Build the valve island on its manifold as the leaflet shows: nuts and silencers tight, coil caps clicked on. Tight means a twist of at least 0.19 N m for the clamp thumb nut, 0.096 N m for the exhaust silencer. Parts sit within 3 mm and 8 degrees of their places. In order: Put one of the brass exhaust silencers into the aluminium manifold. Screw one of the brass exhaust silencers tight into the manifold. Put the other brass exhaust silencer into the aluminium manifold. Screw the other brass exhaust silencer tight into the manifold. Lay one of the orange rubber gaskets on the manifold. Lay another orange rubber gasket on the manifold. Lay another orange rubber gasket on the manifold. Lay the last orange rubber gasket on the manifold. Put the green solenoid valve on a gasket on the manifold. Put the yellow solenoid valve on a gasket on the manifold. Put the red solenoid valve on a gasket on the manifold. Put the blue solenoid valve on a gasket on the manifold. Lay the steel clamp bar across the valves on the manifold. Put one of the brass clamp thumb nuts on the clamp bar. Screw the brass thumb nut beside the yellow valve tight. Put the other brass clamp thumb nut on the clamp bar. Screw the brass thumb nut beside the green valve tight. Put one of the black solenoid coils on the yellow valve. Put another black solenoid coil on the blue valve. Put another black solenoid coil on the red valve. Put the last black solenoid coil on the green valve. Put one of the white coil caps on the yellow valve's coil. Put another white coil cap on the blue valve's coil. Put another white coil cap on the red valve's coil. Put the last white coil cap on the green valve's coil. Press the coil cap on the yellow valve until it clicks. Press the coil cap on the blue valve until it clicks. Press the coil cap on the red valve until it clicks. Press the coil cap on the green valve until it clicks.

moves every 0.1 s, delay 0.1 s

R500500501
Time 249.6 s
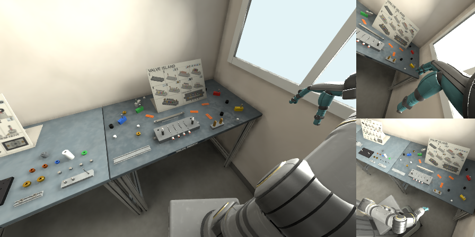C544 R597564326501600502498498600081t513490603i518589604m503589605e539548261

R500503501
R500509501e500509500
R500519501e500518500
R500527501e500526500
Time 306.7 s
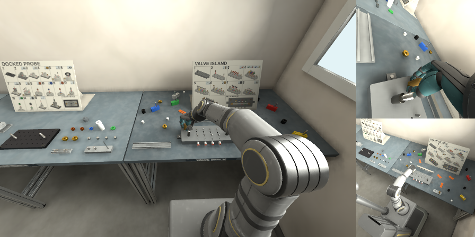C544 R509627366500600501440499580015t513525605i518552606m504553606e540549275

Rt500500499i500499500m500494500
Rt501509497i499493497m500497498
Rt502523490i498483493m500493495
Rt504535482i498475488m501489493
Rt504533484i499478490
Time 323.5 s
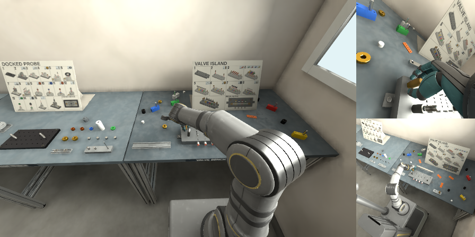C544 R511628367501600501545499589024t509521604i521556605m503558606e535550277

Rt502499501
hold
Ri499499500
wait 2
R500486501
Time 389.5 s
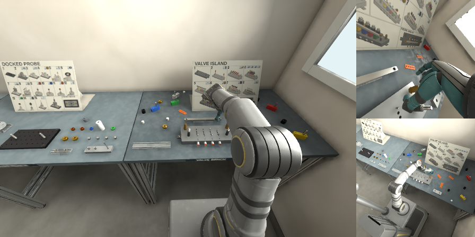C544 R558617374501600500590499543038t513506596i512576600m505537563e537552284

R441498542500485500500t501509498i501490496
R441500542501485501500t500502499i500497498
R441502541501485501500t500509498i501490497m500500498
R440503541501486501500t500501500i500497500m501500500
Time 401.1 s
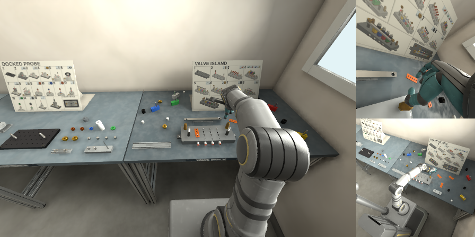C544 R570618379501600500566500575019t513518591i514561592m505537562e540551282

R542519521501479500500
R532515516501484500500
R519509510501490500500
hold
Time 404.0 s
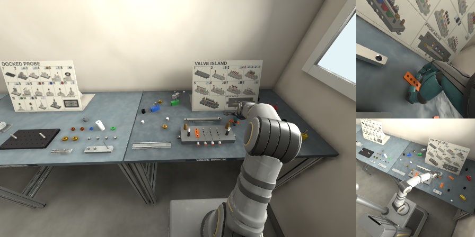C544 R585638386501600501543499590010t514523591i515555591m505537562e550558294

Rt500503500i500496501
Rt500499500i500499500
Rt500501498i500498498m500500499
Rt501502498i501497498m500500497
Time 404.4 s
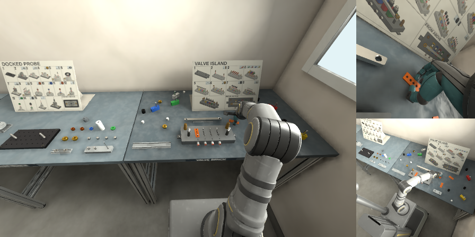C544 R585638386501600501543499590008t514524591i515552592m505537562e550558294

Rt501504498i501496498
Rt501504499m500500497
R500501501m500500497
Rt500503499
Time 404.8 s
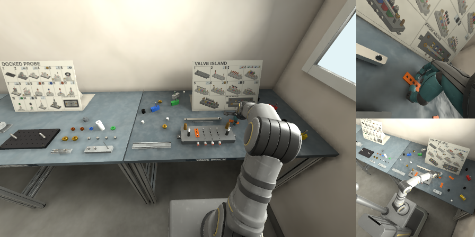C544 R585638386501600501543499590008t514524590i515552591m505537559e550558294

R500499501m500500497
R500495501
R499490500
R497483498m500501498
R492477495
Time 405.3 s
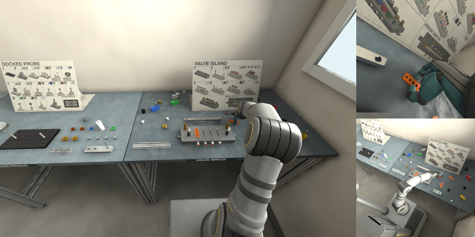C544 R585637386501600501543499590008t514524591i515552591m505537556e550558293

R484469490500501500500
R476462486500502500500
R470455482500503500500
R462460479500506500500
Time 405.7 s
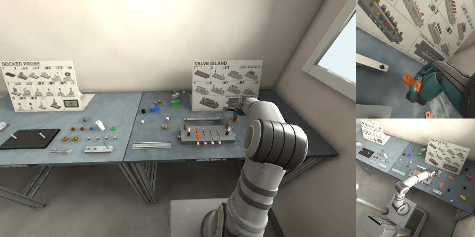C544 R580628383501600501544498590009t514524591i515552591m505538554e547554288

R453472475500511500500
R445488472499518501500
R442499470499525501500
R443508470499533500500
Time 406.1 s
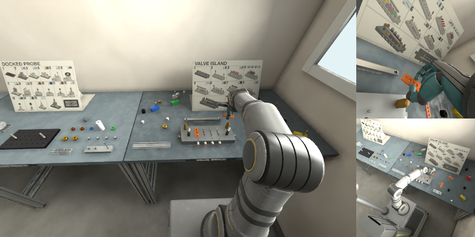C544 R566617375501600501553498585009t514524591i515552591m505538554e540550276

R445514472500541500500
R450517474500547499500
R454518477500550499500
R462515480499547499500
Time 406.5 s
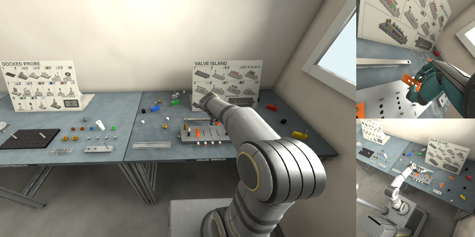C544 R547621365500600501583499555008t514524591i515552591m505538554e536549274

R469512484499541500500
R479508489499530500500
R488505494499517500500
hold
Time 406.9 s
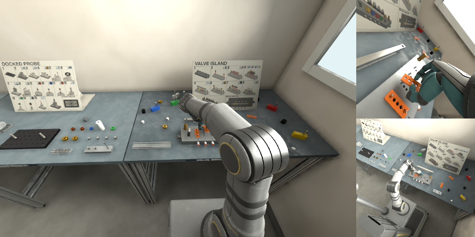C544 R536625359501600500600499509008t514524591i515552591m505538554e532552283

R499501499500502500500
hold
R501500500
hold
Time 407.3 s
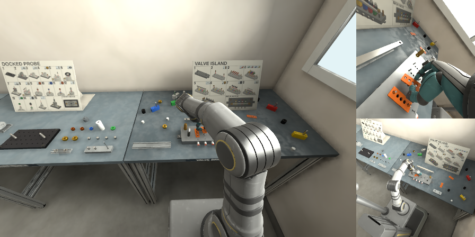C544 R535626358501600500600499503008t514524591i515552591m505538554e531553284

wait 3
R501502500
R502503499500499500500
R503504499
hold
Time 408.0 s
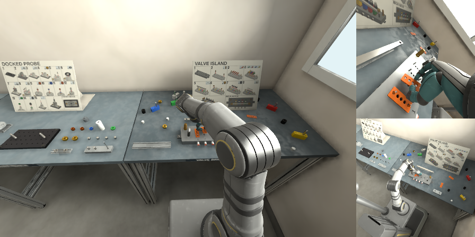C544 R535626358501600500600499503009t514524591i515552591m505538554e531553284

R501503500
R500504500
R500506500
R500507500
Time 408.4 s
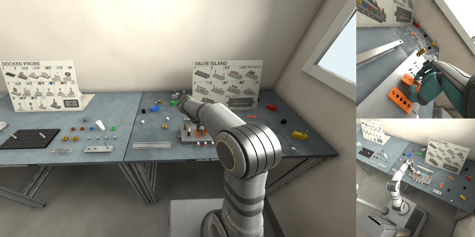C544 R535627358502600500600498504009t514524591i515552591m505538554e531552284

R501507500
R501507500
R501506500
R501505500
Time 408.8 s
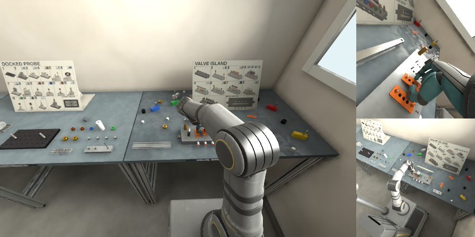C544 R535630358502600500600498504009t514524591i515552591m505538554e531553285

R501503500
hold
hold
hold
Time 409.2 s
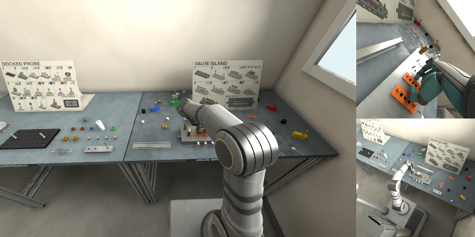C544 R535631358502600500600498504009t515524591i515552591m505538554e531553285

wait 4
Rt500502499i500498499
Rt499500500i500499500
Rt500499500i500501500
Rt500498500i500502500
Rt500497500i500503500
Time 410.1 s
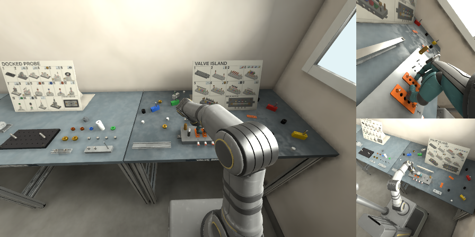C544 R535631358502600500600498504009t514524591i515552592m505538554e531553285

Rt499494501i499507500m500499502
Rt499496500m500499504
Ri499505500m500500505
Rm500500505
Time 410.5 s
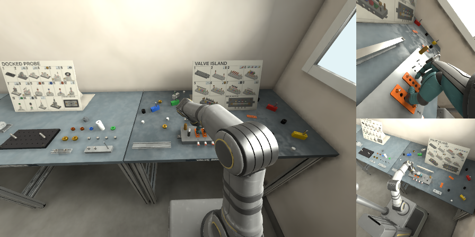C544 R535631358502600500600498504017t514519591i514559592m505537557e531553285

Rm500500504
hold
Rm500500502
hold
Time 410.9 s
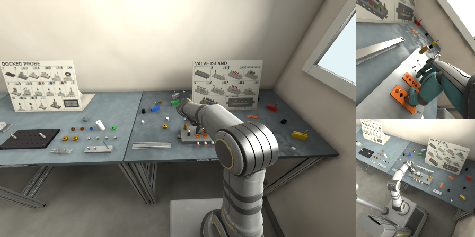C544 R535631358501600500600499504018t513519591i514560592m505537562e531553285

hold
R508489504500496500500
R517477509500492500500
R532468516500485500500
R544466522500480500500
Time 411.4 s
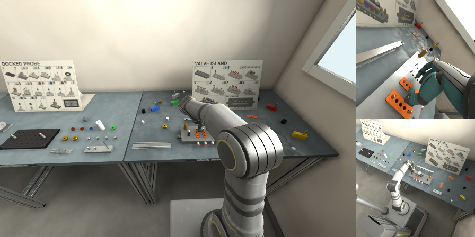C544 R538627359501600500600499509018t513518591i514560592m505537562e532552284

R554470525500475500500
R559475527500473500500
R562483527500472500500
R564491527500471500500
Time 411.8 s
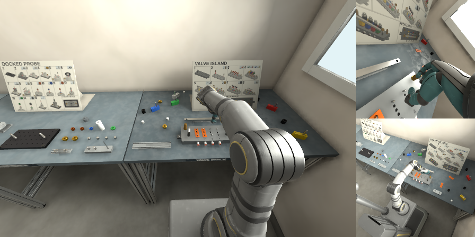C544 R556617368501600500593499536018t513518591i514560592m505537562e536551280

R565500528501471500500
R565506528501471500500
R564511529501471500500e526510522
R565512530501471500500
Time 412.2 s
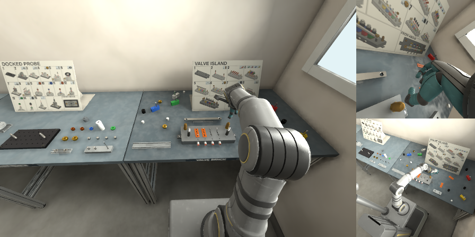C544 R577617377501600499576500565018t513518591i514560592m505537562e541551282

R565513531501471500500
R564512532501471500500
R562511531502472500500
R558511528502473500500
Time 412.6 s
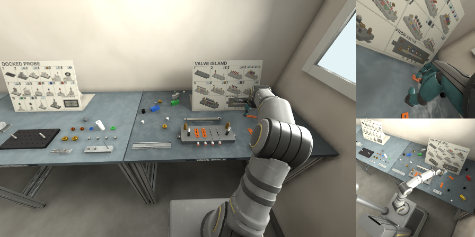C544 R598621387501600499550500587018t513518591i514560592m505537562e553557292

R549510523502477501500
R538508517501483501500
R523505510501490501500
R511503505
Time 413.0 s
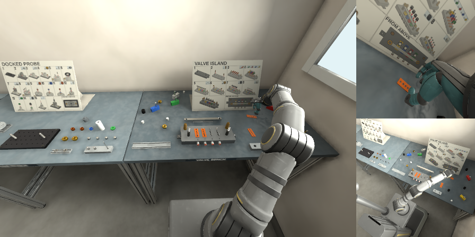C544 R613624394501600500527500596018t513518591i514560592m505537562e569571299

hold
hold
hold
hold
hold
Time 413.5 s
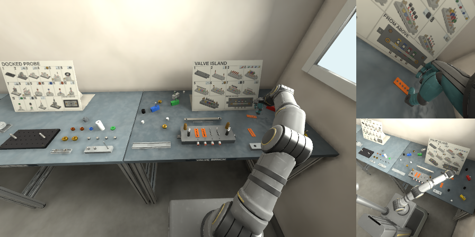C544 R615624395500600501525499597018t513518591i514560592m505537562e572574301

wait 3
R501509502500499500500
R501519504
R501525504
R501525502
R500523500
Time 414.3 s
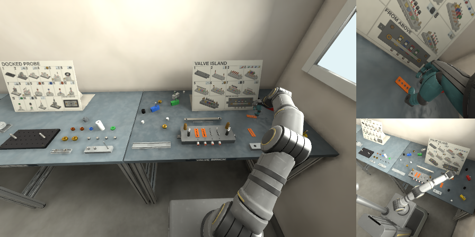C544 R615629396500600501524499597018t513518591i514560592m505537562e573576302

R500522500
R500517500
R500512501
hold
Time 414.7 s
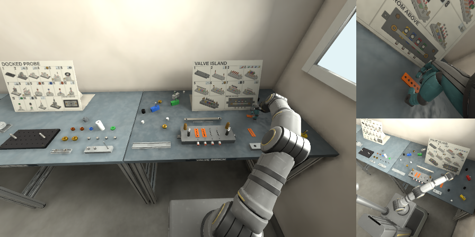C544 R615637396500600501524499597018t513518591i514560592m505537562e574577302

hold
hold
Rt501503500i500497500
Rt501505500i500495500
hold
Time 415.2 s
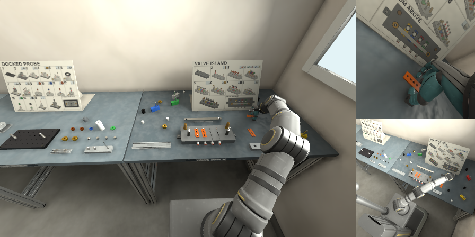C544 R615638396500600501524499597017t513519591i514560591m505537562e574577302

Ri501495500
Rt500502500i500495500
Ri500495500
Rt500502500i500495500
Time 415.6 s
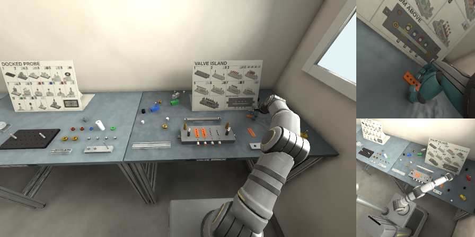C544 R615638396500600501524499597010t514523591i515554591m505537562e574577302

Rt500499499i500499499
Rt500501498i500498498m500500499
Rt501503498i501497498m500500497
hold
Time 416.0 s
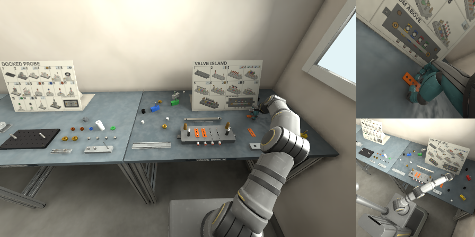C544 R615638396500600501524499597009t514523590i515552591m505537562e574577302

R500500500m500500497
Rt500503499i500496499m500500497
hold
Rm500500497
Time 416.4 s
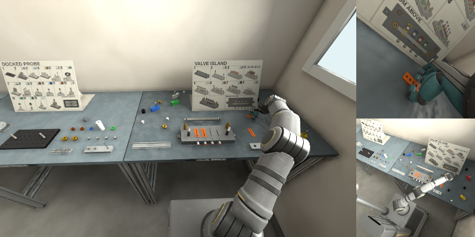C544 R615638396500600501524499597008t515524590i515552591m505537559e574577302

hold
hold
R500496500m500500498
R499491500
R496485498
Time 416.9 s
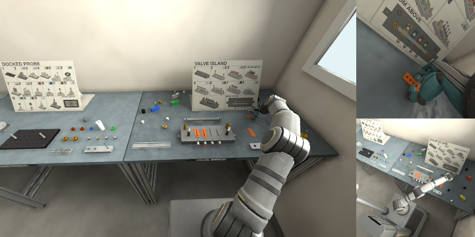C544 R615638396500600501524499597008t514524591i515552592m505537555e574577302

R491479495
R479472489
R467466482500501500500
R455464475500503500500
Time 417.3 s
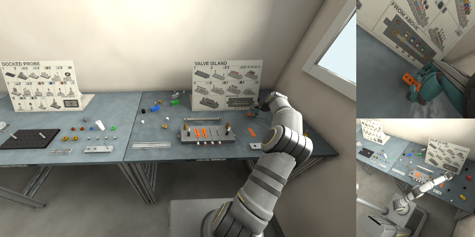C544 R611631394501600501524499597008t514524591i515552592m505537554e569570298

R448466470500505500500
R443473468500509500500
R440481468499513500500
R438486468499519501500
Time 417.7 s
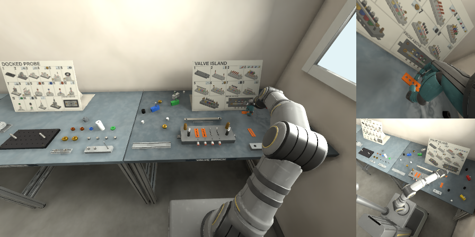C544 R594620385501600502531498595008t514524591i515552592m505537554e555555286

R436488468499524501500
R436489467499531501500
R436492467499538500500
R437497468499545500500
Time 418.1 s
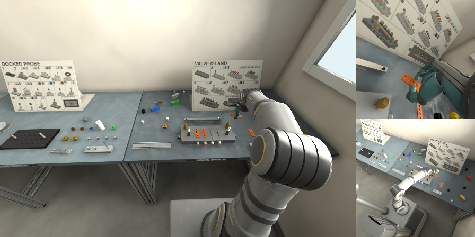C544 R576617375500600501552499585008t514524591i515552592m505537554e544550278

R440503469500550499500
R445514472500552499500
R452523475500551499500
R462525481500543499500
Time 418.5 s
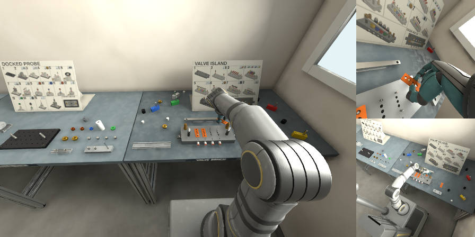C544 R555617364500600501588499547008t515524591i515552592m505537554e538549274

R472521486499534499500
R484513492499521499500t500504499i501495498
hold
R498502499
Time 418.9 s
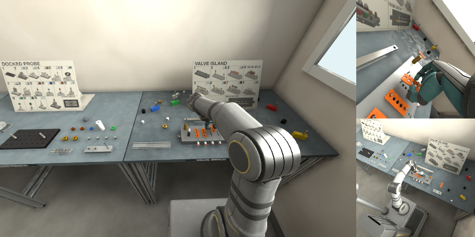C544 R544625358502600500600498504008t514524591i515552592m505537554e536552283

hold
hold
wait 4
R502502500
R503503500
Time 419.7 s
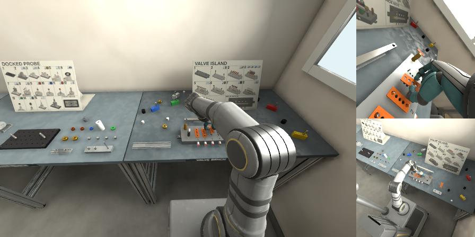C544 R544625358502600500600498503008t514524591i515552592m505537554e536552283

R503504500
R501504500
R500505500
R500506500
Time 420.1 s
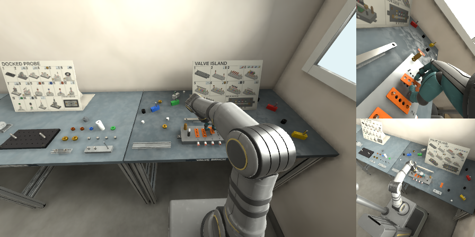C544 R545626358502600500600498503008t514524591i515552592m505537554e536552283

R500507500
R501508499
R501508499e504501502
R501508499
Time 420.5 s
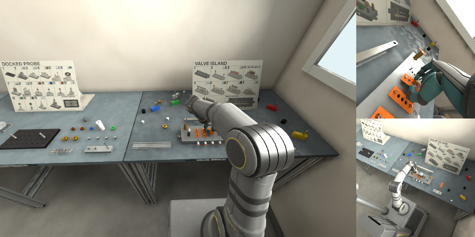C544 R544628358502600500600498503008t514524591i515552592m505537554e536552284

R501507500500500501500
R501505500
R500503501
hold
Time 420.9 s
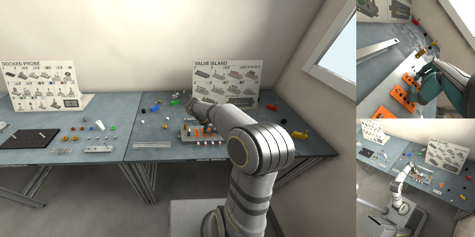C544 R544631358501600500600499503008t514524591i515551592m505537554e537552285

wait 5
Rt500502499i500498499
Rt501500500i500499500
Rt500499500i500501500
R501501500t500498500i500502500
Rt500497500i500503500
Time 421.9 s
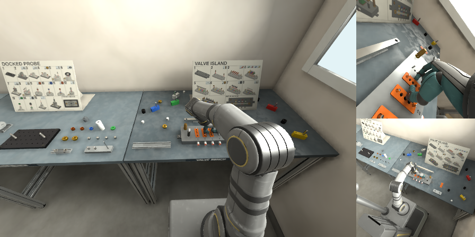C544 R544631358501600500600499503009t515523591i515552592m505537554e537552285

Rt500496501i500504500
Rt499494500i499509500m500500503
Rt499495501i499509500m500500505
Rt499496500i499505500m500500505
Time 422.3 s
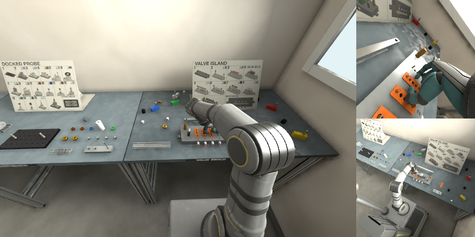C544 R544631358501600500600499503017t514519591i515558592m505537556e537552285

Rt499497499m500500505
Ri500499500
Rm500500503
Ri500498500
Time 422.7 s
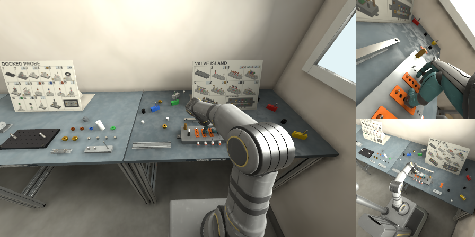C544 R544631358501600500600499503021t513516590i514561592m505537562e537552285

hold
Rt501500500
Rt500501500
R501498501t500498501i499502500
R504485501i500503500
R509470502500499500500
R518453503500497500500t500501500
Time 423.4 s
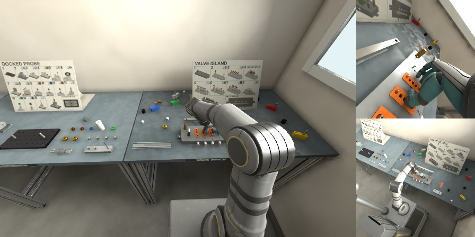C544 R545630358501600500600499503022t513515591i514561592m505537562e537552285

R529446504500495500500
R545454506500492500500
R558470506500490500500
R567489506500489499500
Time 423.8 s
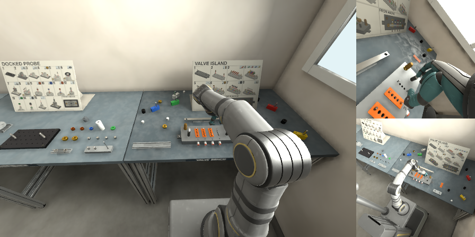C544 R553614359501600500600499508022t513515591i514563592m505537562e538550278

R571501506500488499500
R570513506500488499500
R568521507500488500500
R564527507500489500500
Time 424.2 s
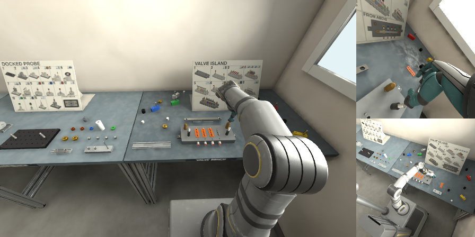C544 R576612361501600500598499521022t513516591i514563592m505537562e541550276

R560527507501490500500
R551524505501491500500
R540519504501493500500
R524512502
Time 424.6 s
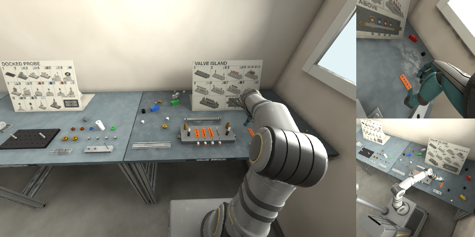C544 R596621363501600500594499533022t513516591i514563592m505537562e546551281

hold
R503502501
hold
hold
